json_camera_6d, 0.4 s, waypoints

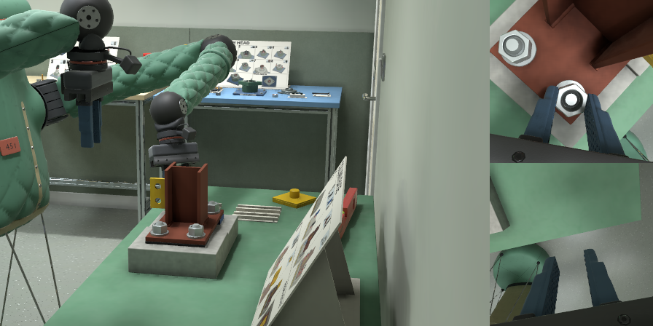R -267 -43 1249, -2 97 25, -15 24 -96, 28. L -158 76 1709, 13 99 -11, -93 8 -37, 29. Camera 602, 2 -97 -24
{"right": {"position": [-0.267, -0.043, 1.249], "rotation": [0.988, 0.053, -0.144, -0.153, 0.240, -0.959], "gripper": 0.028}, "left": {"position": [-0.158, 0.076, 1.709], "rotation": [0.357, -0.149, -0.922, -0.926, 0.076, -0.371], "gripper": 0.029}}

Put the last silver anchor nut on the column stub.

{"right": {"position": [-0.267, -0.043, 1.249], "rotation": [0.988, 0.052, -0.144, -0.153, 0.240, -0.959], "gripper": 0.028}, "left": {"position": [-0.157, 0.078, 1.709], "rotation": [0.063, -0.142, -0.988, -0.998, 0.006, -0.065], "gripper": 0.000}}
